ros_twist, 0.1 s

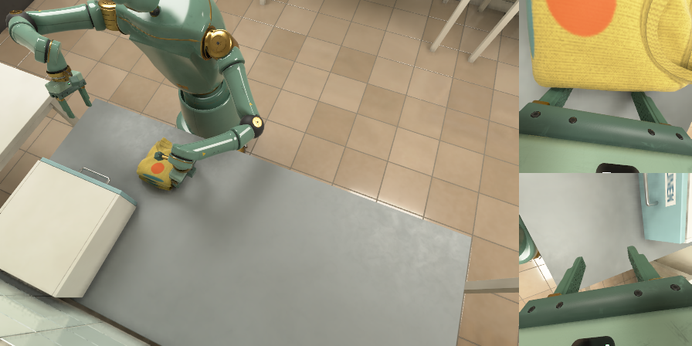R 542 -146 180, 34 15 -93, 94 -2 34, 69. L 582 257 17, -1 -25 -97, -100 8 -2, 90. Base. Camera 867 712 1060, -35 -17 -92, -38 92 -2

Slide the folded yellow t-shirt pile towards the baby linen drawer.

right_twist: {linear: {x: 0.000, y: 0.000, z: 0.000}, angular: {x: 0.00, y: 0.00, z: 0.00}}
right_gripper: {position: 0.069}
left_twist: {linear: {x: 0.003, y: -0.074, z: 0.003}, angular: {x: 0.00, y: 0.00, z: 0.00}}
left_gripper: {position: 0.090}
cmd_vel: {linear: {x: 0.000, y: 0.000}, angular: {z: 0.00}}
